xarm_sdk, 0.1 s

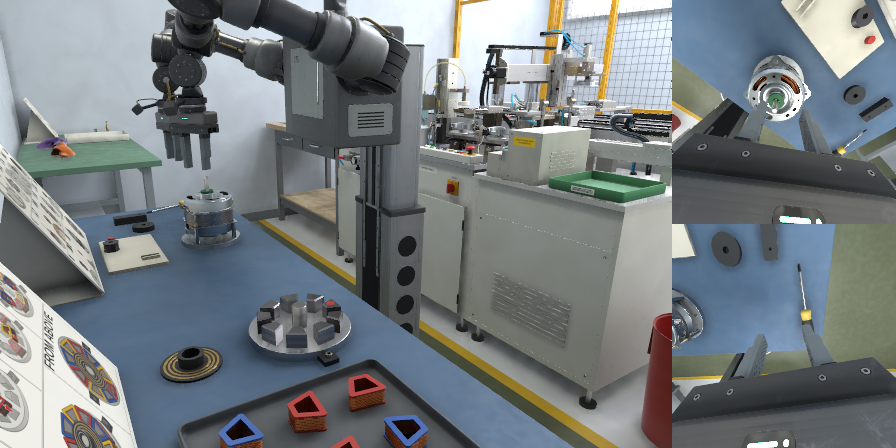R 438 -269 173, 0 1 -100, 26 -97 0, 50. L 421 17 193, 0 0 -100, 60 -80 0, 46. Base. Camera 596 1175 390, -40 -87 -30, -91 42 -1
right.set_servo_cartesian([438.3, -268.9, 172.8, -179.7, -0.3, 14.9])
right.set_gripper_position(386)
left.set_servo_cartesian([420.9, 17.1, 192.6, 179.8, -0.1, 36.6])
left.set_gripper_position(352)
base.move(0.0, 0.0, 0.0)

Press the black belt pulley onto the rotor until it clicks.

right.set_servo_cartesian([439.3, -269.0, 172.3, -179.7, -0.3, 14.9])
left.set_servo_cartesian([468.9, 17.0, 170.3, 179.9, -0.1, 40.0])
